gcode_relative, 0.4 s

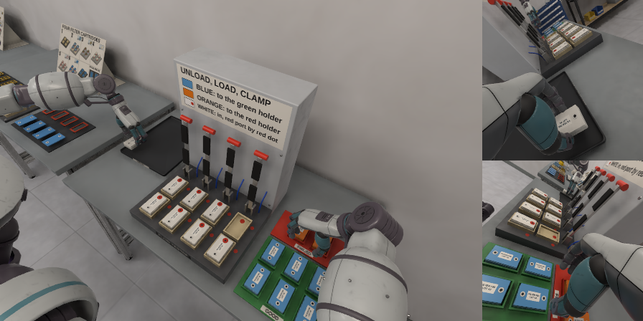R 655 -558 95, 0 0 -100, 27 96 0, 63, tips 21 16 153, 30 99 155, 5 100 155. L 722 298 31, 0 0 -100, 0 100 0, 45, tips 21 -24 153, 30 -89 155, 5 -90 154. Base. Camera 224 -557 795, 62 35 -70, 54 -84 6

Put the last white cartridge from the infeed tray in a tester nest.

T1 G91 G1 X0.0 Y0.0 Z0.0 A0.0 B0.0 C0.0 S62.5
T2 G91 G1 X-19.1 Y-41.9 Z17.0 A0.0 B0.0 C0.0 S30.2
